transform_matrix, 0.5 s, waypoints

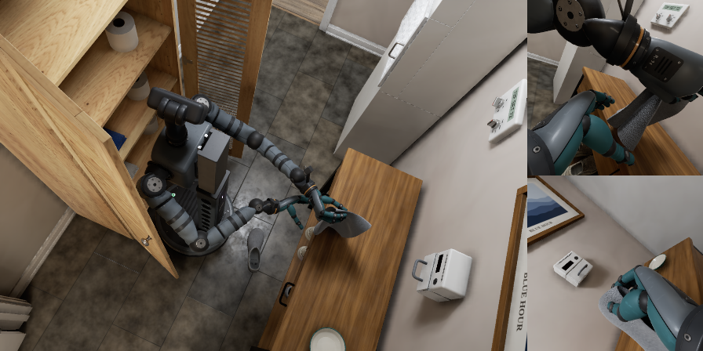R -619 -24 1060, -99 -14 6, -13 99 9, 8, tips 13 35 124, 22 58 126, 4 59 126, -12 57 122, -27 53 109. L -520 -17 907, -94 15 -31, 17 99 -3, 96, tips 16 12 123, 21 -105 124, 4 -106 125, -12 -107 122, -28 -103 103. Camera -346 549 2402, 4 -39 -92, -91 -39 13
right matrix: 0.067 -0.135 -0.989 -0.619 -0.081 0.987 -0.140 -0.024 0.994 0.089 0.056 1.060; gripper: 0.008; thumb: 0.013 0.035 0.124; index: 0.022 0.058 0.126; middle: 0.004 0.059 0.126; ring: -0.012 0.057 0.122; little: -0.027 0.053 0.109
left matrix: -0.303 0.166 -0.938 -0.520 0.082 0.986 0.148 -0.017 0.949 -0.032 -0.312 0.907; gripper: 0.096; thumb: 0.016 0.012 0.123; index: 0.021 -0.105 0.124; middle: 0.004 -0.106 0.125; ring: -0.012 -0.107 0.122; little: -0.028 -0.103 0.103

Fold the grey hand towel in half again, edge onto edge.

right matrix: 0.067 -0.134 -0.989 -0.619 -0.081 0.987 -0.140 -0.024 0.994 0.089 0.055 1.060; gripper: 0.000; thumb: 0.016 0.053 0.118; index: 0.021 0.049 0.123; middle: 0.004 0.052 0.124; ring: -0.012 0.054 0.121
left thumb: 0.015 0.013 0.123; index: 0.021 -0.106 0.124; ring: -0.012 -0.106 0.122; little: -0.028 -0.105 0.102
